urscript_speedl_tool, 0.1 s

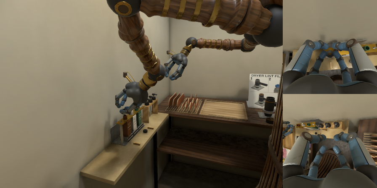R 191 252 1376, -59 79 -19, 75 62 25, 42, tips 0 -31 178, 31 0 179, 0 31 179, -31 0 179. L -113 341 984, -63 70 34, -9 -50 86, 29, tips 0 23 175, 20 0 174, 4 -26 176, -25 4 176. Base. Camera 552, -1 27 96, 100 4 0

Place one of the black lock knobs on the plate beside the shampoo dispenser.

speedl(in_tool([0.000, 0.000, 0.000, 0.00, 0.00, 0.00]), a=5) # right
rq_move(199) # right
set_thumb([0.000, 0.000, 0.000]) # right
set_index([0.000, 0.000, 0.000]) # right
set_middle([0.000, 0.000, 0.000]) # right
set_ring([0.000, 0.000, 0.000]) # right
speedl(in_tool([-0.026, -0.066, 0.082, 0.00, 0.00, 0.00]), a=5) # left
rq_move(237) # left
set_thumb([0.000, 0.000, 0.000]) # left
set_index([0.000, 0.000, 0.000]) # left
set_middle([0.000, 0.000, 0.000]) # left
set_ring([0.000, 0.000, 0.000]) # left
set_base([0.000, 0.000, 0.00])
